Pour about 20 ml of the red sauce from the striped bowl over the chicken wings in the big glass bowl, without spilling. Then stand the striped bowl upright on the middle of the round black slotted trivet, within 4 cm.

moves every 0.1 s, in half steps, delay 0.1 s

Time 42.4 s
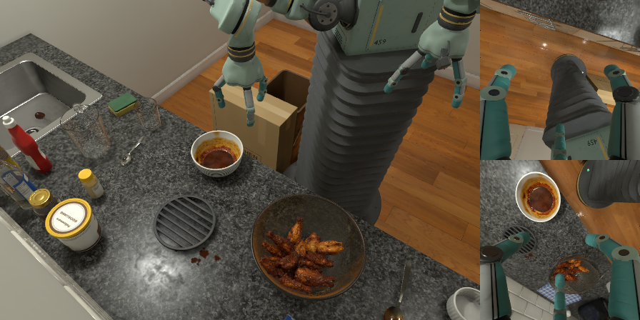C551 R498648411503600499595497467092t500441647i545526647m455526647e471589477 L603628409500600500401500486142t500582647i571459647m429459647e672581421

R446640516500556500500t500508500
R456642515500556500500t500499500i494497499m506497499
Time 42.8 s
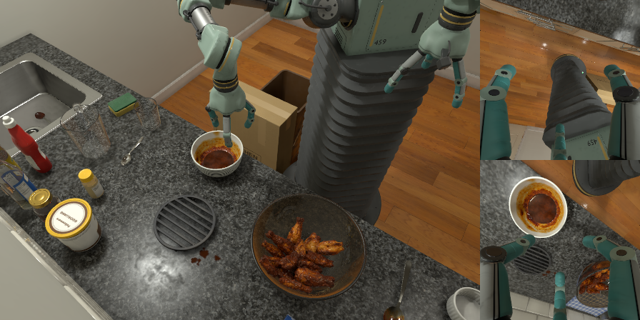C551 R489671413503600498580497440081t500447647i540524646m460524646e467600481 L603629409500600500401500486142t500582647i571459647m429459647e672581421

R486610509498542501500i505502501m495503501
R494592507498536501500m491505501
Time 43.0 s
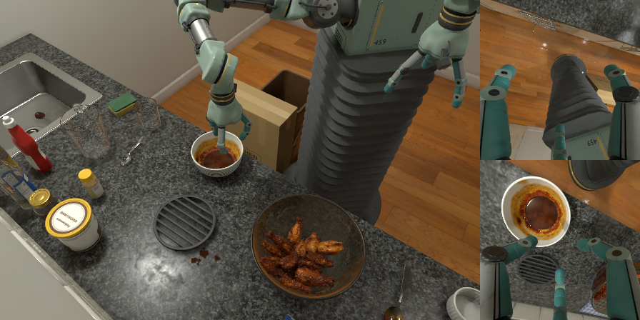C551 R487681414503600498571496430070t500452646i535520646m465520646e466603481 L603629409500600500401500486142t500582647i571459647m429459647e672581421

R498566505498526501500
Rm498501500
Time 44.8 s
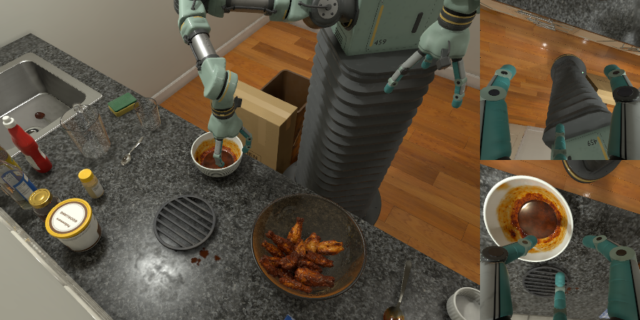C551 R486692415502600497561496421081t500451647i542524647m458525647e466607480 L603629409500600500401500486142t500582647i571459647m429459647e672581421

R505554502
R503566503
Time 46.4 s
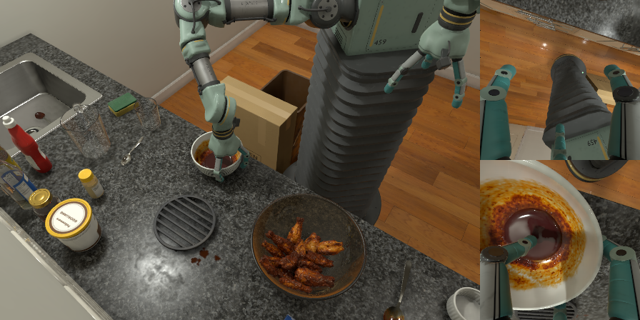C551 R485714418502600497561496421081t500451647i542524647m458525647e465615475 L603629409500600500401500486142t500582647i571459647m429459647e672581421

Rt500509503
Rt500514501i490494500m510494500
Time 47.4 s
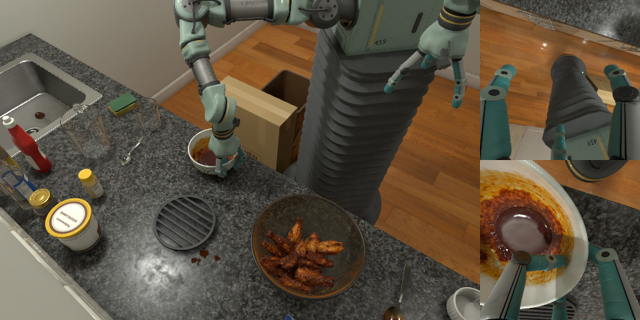C551 R484714418502600497561496421019t500502631i521512645m477513646e465615475 L603629409500600500401500486142t500582647i571459647m429459647e672581421

hold
hold
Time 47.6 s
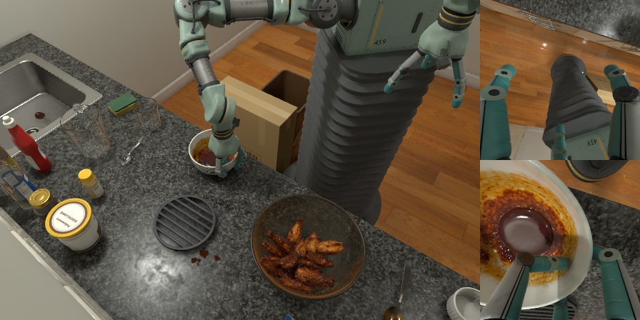C551 R484714418502600497561496421026t500507629i525515645m477516646e465615475 L603629409500600500401500486142t500582647i571459647m429459647e672581421

Rt500514487i504499502m491498501
R504494500i506498503m486497501
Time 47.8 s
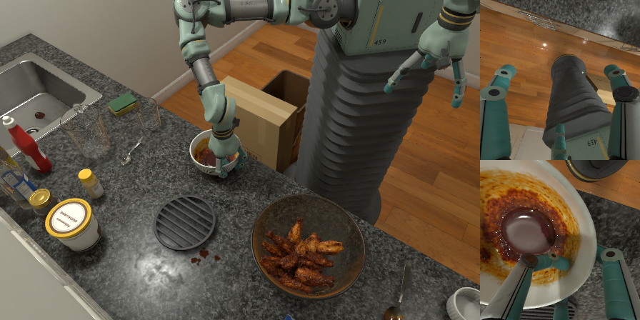C551 R484714418502600497561496421028t500507628i526517646m478517646e465615475 L603629409500600500401500486142t500582647i571459647m429459647e672581421

Ri506496502m484496500
Ri503492500m490493499
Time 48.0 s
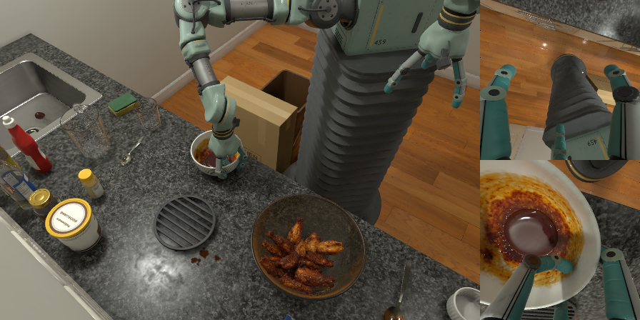C551 R484714418502600497561496421041t500514624i530519648m470520647e465615475 L603629409500600500401500486142t500582647i571459647m429459647e672581421

Ri498489498m499489498
Ri496487497m505490498
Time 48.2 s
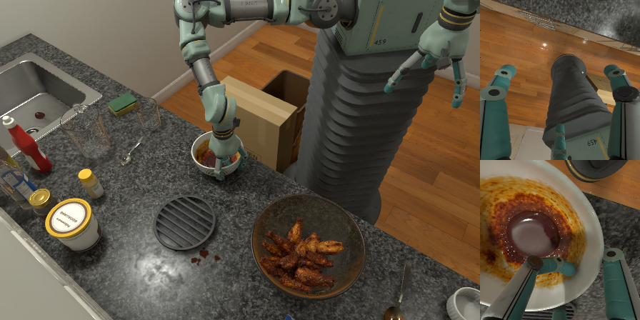C551 R485714417502600497561496421048t500516622i532520649m462519647e465615475 L603629409500600500401500486142t500582647i571459647m429459647e672581421

hold
hold
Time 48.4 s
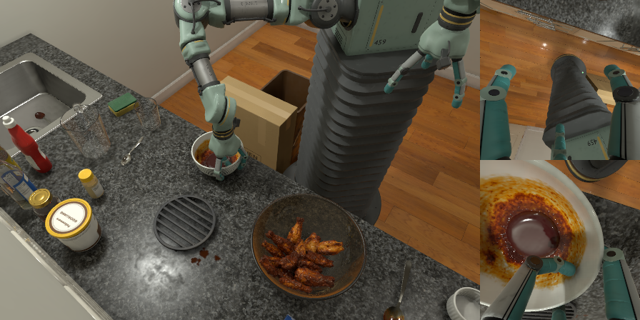C551 R485714417503600497561496421047t500516622i532519648m462518647e465615475 L603629409500600500401500486142t500582647i571459647m429459647e672581421

Rt500506493i495497498m510498500
Rt500512485i494495497m513498499
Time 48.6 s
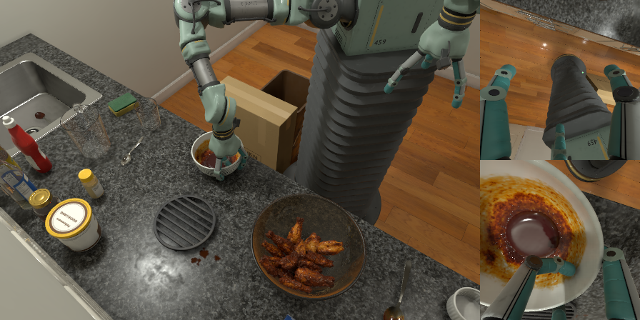C551 R485714417503600497561496421047t500516622i532519648m463518647e465615475 L603629409500600500401500486142t500582647i571459647m429459647e672581421

Ri492494497
Rt500510488i490489496m510493498
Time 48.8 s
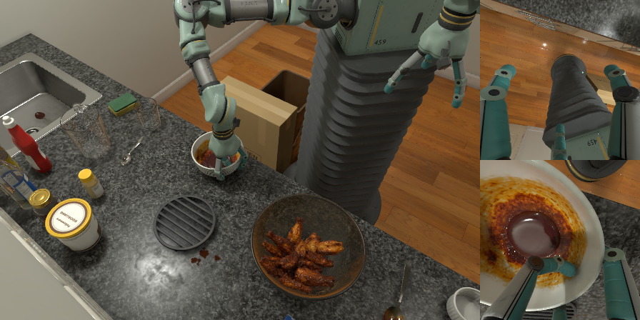C551 R485714417503600497561496421049t500518620i532521648m465521648e465615475 L603629409500600500401500486142t500582647i571459647m429459647e672581421

Rt500507492i489486496m508490498
Rt500506493m507490498
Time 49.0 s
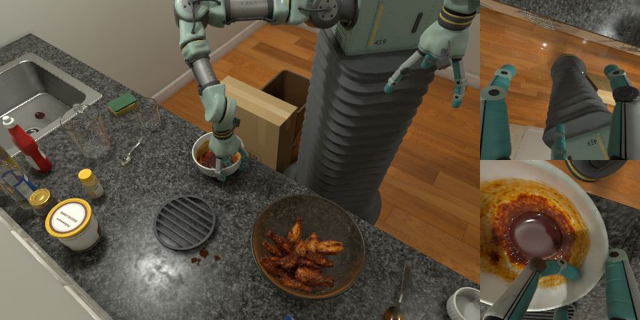C551 R485714417503600496561496421052t500521617i533523648m466524648e465615475 L603629409500600500401500486142t500582647i571459647m429459647e672581421

Rt500506494
hold
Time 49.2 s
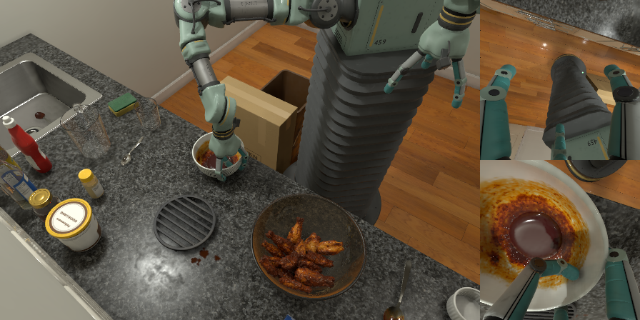C551 R485714417503600496561496421052t500521617i533523648m466524648e465615475 L603629409500600500401500486142t500582647i571459647m429459647e672581421

hold
R501494504
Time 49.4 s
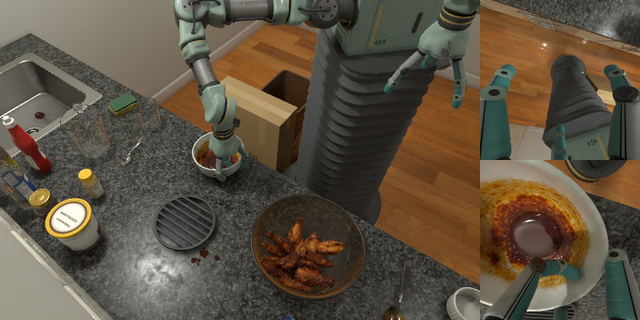C551 R485714417503600496561495421053t500521617i533523648m466524648e465615475 L603629409500600500401500486142t500582647i571459647m429459647e672581421

hold
R500494504
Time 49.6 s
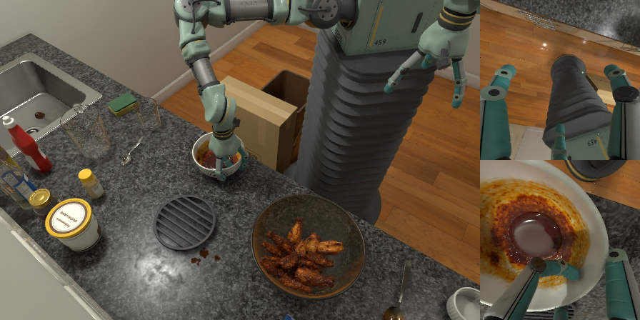C551 R485714417503600496561495421053t500521617i533523648m466524648e465615475 L603629409500600500401500486142t500582647i571459647m429459647e672581421

hold
hold
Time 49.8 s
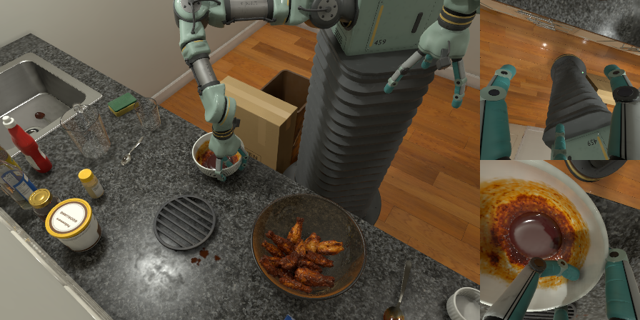C551 R485714417503600496561495421053t500522617i533523648m466524648e465615475 L603629409500600500401500486142t500582647i571459647m429459647e672581421

hold
R501494504
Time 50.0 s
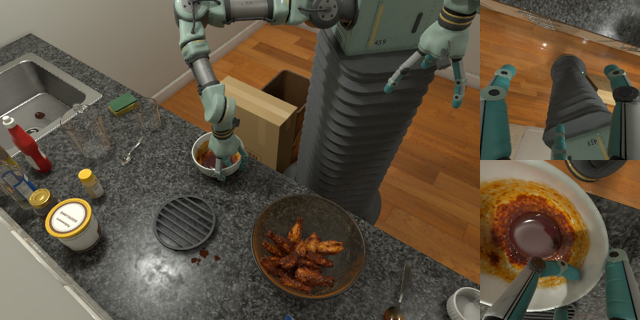C551 R484714417503600496561495421053t500521617i533523648m466524648e465615475 L603629409500600500401500486142t500582647i571459647m429459647e672581421

hold
hold
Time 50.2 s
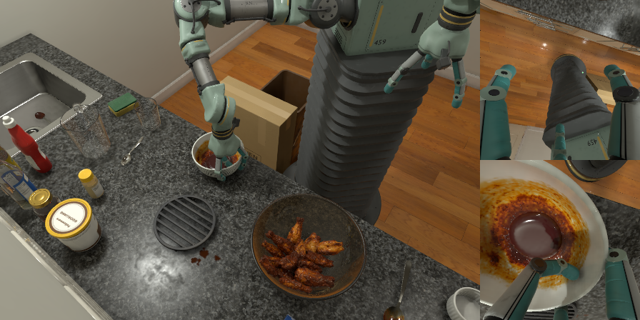C551 R484714417503600496561495421052t500521618i533523648m466524648e465615475 L603629409500600500401500486142t500582647i571459647m429459647e672581421

R501474504
R501450504
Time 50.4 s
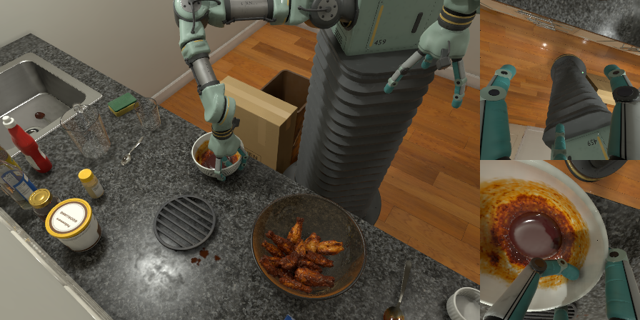C551 R484714418503600496561495421052t500521618i533523648m466524648e465615475 L603629409500600500401500486142t500582647i571459647m429459647e672581421

R501412502501502502500
R504378500503506501500
